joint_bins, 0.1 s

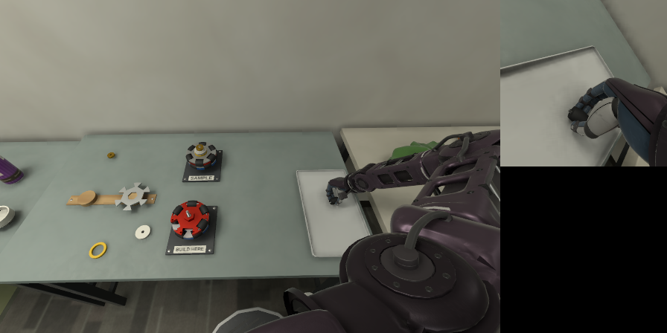R joints 57 83 -116 80 87 -8 15, 307 -509 21, -22 4 -97, 96 -17 -23, 19, tips 12 22 105, 20 53 106, 5 54 105, -8 34 54, -18 33 49. Torso joints 753. Base. Head -31 50. Camera 116 -43 689, 55 -33 -77, -51 -86 0

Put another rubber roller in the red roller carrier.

129 130 129 131 124 126 131 12 128 128 128 128 128 128 128 127 127 128 128 128 129 128 127 128 128 128 128 128 128
